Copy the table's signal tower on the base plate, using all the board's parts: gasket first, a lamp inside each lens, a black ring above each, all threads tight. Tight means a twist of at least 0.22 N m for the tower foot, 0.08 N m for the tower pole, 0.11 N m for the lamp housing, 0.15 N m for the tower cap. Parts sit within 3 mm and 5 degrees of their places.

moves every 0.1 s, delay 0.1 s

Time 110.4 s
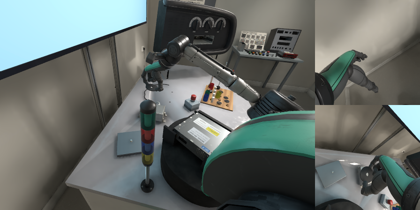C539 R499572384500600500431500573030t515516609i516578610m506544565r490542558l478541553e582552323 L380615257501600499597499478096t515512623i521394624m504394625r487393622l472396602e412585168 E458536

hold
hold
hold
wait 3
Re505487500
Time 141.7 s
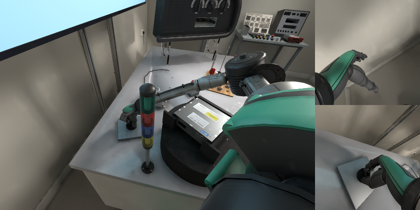C541 R475634367501600500424500565019t515531624i524565625m506565625r490540565l479539559e564541334 L380614257501600499597499478096t515512623i521394624m504394625r487393622l472396602e412585168 E458538

Rt501508498i499497499l501501497
Rt500506499r500500497
Ri500498500m500496500l500500498
R500499500500513500500i500497500r499500497l500500498
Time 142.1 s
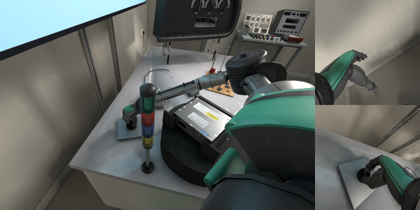C541 R475634368500600500424500564017t515532624i523564625m506564624r491540562l479540556e564541334 L380614257501600499597499478096t515512623i521394624m504394625r487393622l472396602e412585168 E458538

R499499500500535500500t500507498r499500497l500500498
R499500500500552500500t500508498i500497499m500495498l500501498
R498500500501559499500t502509498i500496499m500494498r500501497l500501498
R498499500501560499500t502510497l500501498e457515505
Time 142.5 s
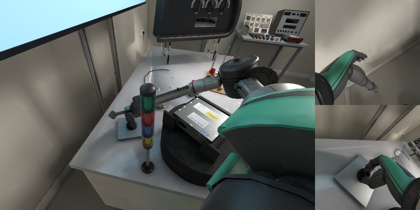C541 R475634368500600499475501597016t514532624i524563625m506564625r490541558l478541553e557547335 L380614257501600499597499478096t515512623i521394624m504394625r487393622l472396602e412585169 E458538

R498499501501560499500t503512497i499496499m500493498l500501498
R498499501501560499500t503513496r500501499e449514500
R498500501500560499500
R498499501500560499500i499496499r500501499e448511493
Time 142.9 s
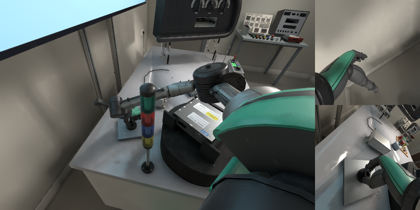C541 R474634368499600500555500584016t514532624i524562625m506564625r490542557l478542551e538553335 L381614257501600499597499478096t515512623i521394624m504394625r487393622l472396602e412585169 E458538

R498499501500560499500
R498499501500547499500t502506498i500498499m500496498
R498500500499525499500t500499500i500499500m500499500r500500501
Rt500498500i500501500m500500499
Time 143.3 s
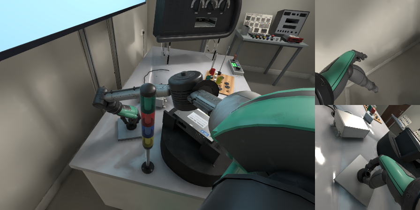C541 R474634368500600500594500535017t513532623i524563625m506565626r490542556l478542551e524557331 L380614257501600499597499478096t515512623i521394624m504394625r487393622l472396602e412585169 E458538

R499499499500501500500t501498501i500501500m500501500
Rt501497500i500502499
Rt500497500i500502500m500501500
Rt500497500i499503500m500502499
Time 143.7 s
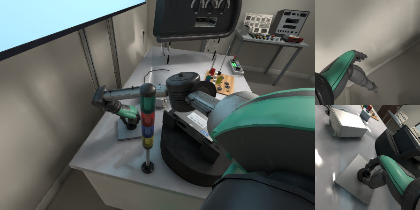C541 R474634368500600500594500534023t514529624i524566625m506568626r490542557l478542551e524557331 L380614257501600499597499478096t515512623i521394624m504394625r487393622l472396602e412585168 E458538

Rm500502499
R500500500i500501500
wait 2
Rt501499500r500498503l500498504
Rt501498500i500501500m500499500r500497504l500499503
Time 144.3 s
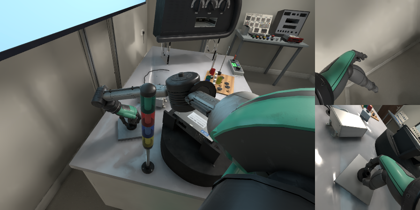C541 R474634368500600500594500534027t514527624i524568625m506570625r490541558l478541552e524557331 L380614257501600499597499478096t515512623i521394624m504394625r487393622l472396602e412585169 E458538

Rr500499506l501498505
Rr500500504l501500503
R500499500500488500500r500500502l500500503
R501499500500466500500r500500502l500500502e526489509
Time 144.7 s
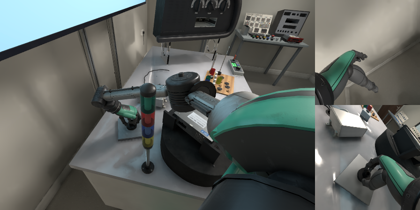C541 R474634368500600500592500539028t514525624i524569625m506569625r490540563l478540557e525557331 L380614257501600499597499478096t515512623i521394624m504394625r487393622l472396602e412585168 E458538

R501500499500448500500
R502500498499441500500e545482511
R502500498499441501500r500500501l500500501
R502499499500441501500
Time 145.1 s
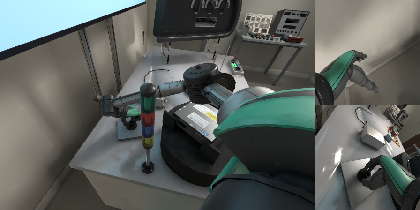C541 R474634368501600500539500592028t514525624i524569625m506569625r490540565l478540559e541550336 L380614257501600499597499478096t515512623i521394624m504394625r487393622l472396602e412585169 E458538

R502500499500441501500e548484500
R502499499500441501500
R502499500499442501500t501504500i500496500m500495500r500500501
R502500500499442501500t501509500i500491500e530485495
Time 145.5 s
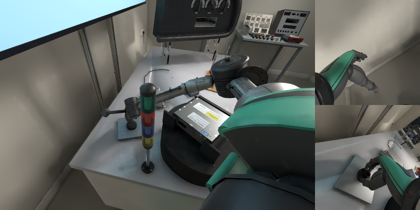C541 R475634367501600500458501591027t515526624i524568625m506568625r490540566l478540559e559544335 L380614257501600499597499478096t515512623i521394624m504394625r487393622l472396602e412585169 E458538

R501499502500453501500t500504500i500496500m500495500
R500498502500475502500t500503500i500501500m501500500
Rt500499500i500498500m500499500
R500499500500499501500t500506498i499495499m500497498r500501499
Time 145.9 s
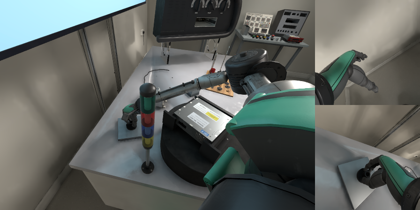C541 R475634368500600500424500565020t515530624i524564625m506565626r490540566l478540559e564541334 L380614257501600499597499478096t515512623i521394624m504394625r487393622l472396602e412585168 E458538

Rt501507498m500496498r500500497l501500497
Rm500497499
R500500500500511500500t501506498m500496499r500500497
R499500500500533499500t501508498i499496499r500500497l500500498
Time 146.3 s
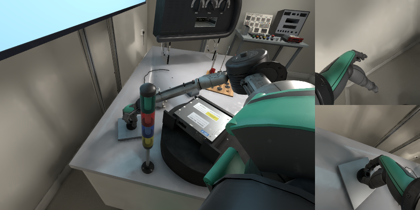C541 R475634368500600500427500569017t515532624i524562625m506564625r490540563l479540556e564541334 L380614257501600499597499478096t515512623i521394624m504394625r487393622l472396602e412585168 E458538

R499500500500551499500r500500497l500500498
R498499500500558500500t501509498i499495499m500495498r500500497l500501498e466512506
R498500500501559500500t502510497i499494498m500494498r500500497l501501498
R498500501501560499500t502512497l500501498
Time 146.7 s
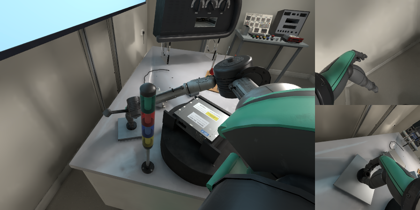C541 R475634368499600500493500600016t514532624i523562625m506564625r491540559l479541554e553546336 L381614257501600499597499478096t515512623i521394624m504394625r487393622l472396602e412585169 E458538

R498499501500560499500r500501498l500501498e449514500
R498499501500560499500
R498499501500560499500t504512496r499501499l500501498
R498499501500560499500
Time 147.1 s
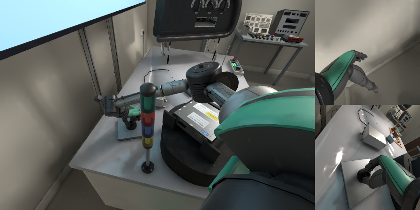C541 R474634368499600500562500579016t513532624i523561625m506564625r491541558l478541552e538551335 L381614257501600499597499478096t515512623i521394624m504394625r487393622l472396602e412585169 E458538

R498499500500549499500t503507498i500497499m500496498l500500499
R498499500500527499500t500501500i500499500m500499500r501500500l500499501
Rt500498501i499500500m500500499
Rt500497501i499501500m500501500
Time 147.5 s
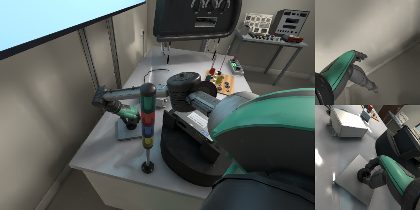C541 R474634368500600500594500534018t513531624i524563625m506566626r491541557l478541552e524557331 L381614257501600499597499478096t515512623i521394624m504394625r487393622l472396602e412585168 E458538

R499500499t500497500i500502500m500501500
Rt500497500i500502500m500502500
Rt500497500i500503500m500503500
Ri500503499m500502499
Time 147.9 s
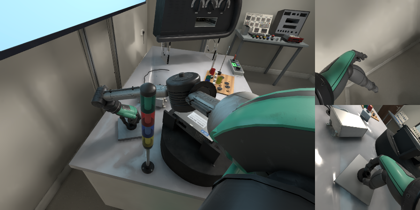C541 R474634368500600500594500535025t513528624i524566625m506569626r491541557l478541552e524557331 L381614257501600499597499478096t515512623i521394624m504394625r487393622l472396602e412585168 E458538

hold
Ri500500499m500499500
Rt501498500i500500501r499500503l501499502
Rr499499503l501498505
Rt501498500i500501501r499501505
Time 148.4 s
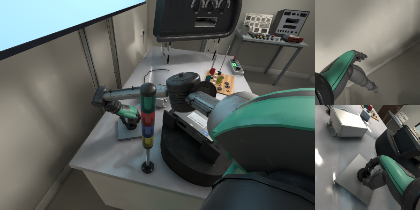C541 R474634368500600500594500535028t513526624i524568625m506569625r490541559l479540553e524557331 L380614257501600499597499478096t515512623i521394624m504394625r487393622l472396602e412585169 E458538

Rt501499500r500500505l500500503
Rt501500500l500500502
R500499500500490500500l500500502e506494503
R501499500500468500500
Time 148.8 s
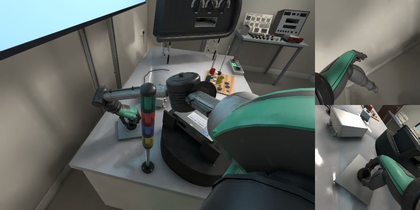C541 R474634368500600500594500535029t515525624i524568626m506569625r490541564l479539558e525556331 L381614257501600499597499478096t515512623i521394624m504394625r487393622l472396602e412585168 E458538

R501499500500450500500
R502500498499442500500e545483511
R502500498499440501500r500500501
R502500498499440501500l500500501
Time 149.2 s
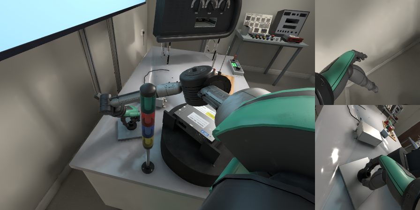C541 R474634368501600500550500587029t515525624i524568626m506569626r490541565l478539559e541550336 L380614257501600499597499478096t515512623i521394624m504394625r487393622l472396602e412585169 E458538

R501500499500440501500e549484500
R501499500500441501500
R502499500500442501500t500505500i500494500m500495500r500500501
R502500500499446501500e531486495
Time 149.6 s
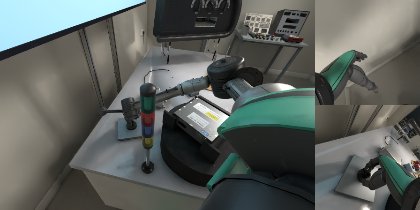C541 R475634368501600500469500595028t515525624i524568626m506569625r490541566l478539559e559545335 L380614257501600499597499478096t515512623i521394624m504394625r487393622l472396602e412585169 E458538

R502499501499452501500i500494500m500494500
R501499502500470502500t500504500i500498500m500499500
R500499501500488502500t500504500m500500499
Rt500499500i500497499m500498499
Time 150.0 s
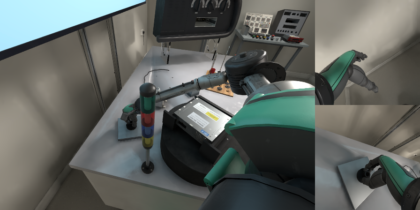C541 R475634368500600501423500564019t515530624i524563626m506565626r490541566l478539560e564541334 L380614257501600499597499478096t515512623i521394624m504394625r487393622l472396602e412585168 E458538

Rt501504499i499495499m500495499r500500499
Rt501509497i499493498m500492498r500500497l501500497
R500499500500504500500t501510497
R500500499500522499500r500500497e498512499
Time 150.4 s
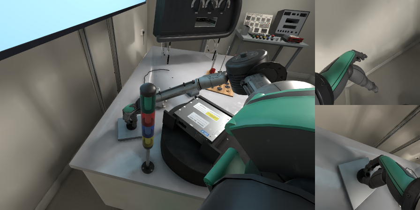C541 R475634368500600500424500565016t515531624i524561626m506563626r490540564l479539557e564541334 L381614257501600499597499478096t515512623i521394624m504394625r487393622l472396602e412585168 E458538

R499500499500543499500r500500497l501500498
R499499500501556500500r500500497l501501498
R498499500501559500500t503510497i499494498m499493497r500500497l500500498e464515505
R498499500501560500500t503512497m499492497r500500497l500500498
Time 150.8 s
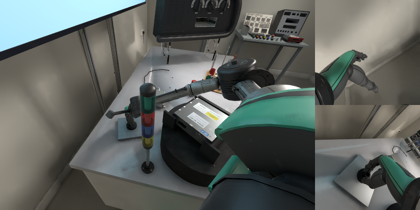C541 R475634368500600500482500598016t514531624i524561625m506564626r490540560l479540555e556548335 L380614257501600499597499478096t515512623i521394624m504394625r487393622l472396602e412585168 E458538

R498499500500561499500t504513496i499494498l500500498e450514502
R498499500500561499500r500501497l500501498
R498499500500560499500l500501498e447511495
R498499501500560499500
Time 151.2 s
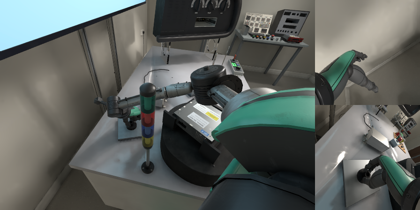C541 R475634368499600500553501585015t514532624i524561625m506563626r490541558l479540552e542553335 L381614257501600499597499478096t515512623i521394624m504394625r487393622l472396602e412585168 E458538

R497499501500558499500t503510497i499495498m500494497r499501499
R498499500500540499500t501504499i500498499m500497499r499500500
Rt500499500i500501500m500499500r500500501l500500501
Rt500498500m500500499
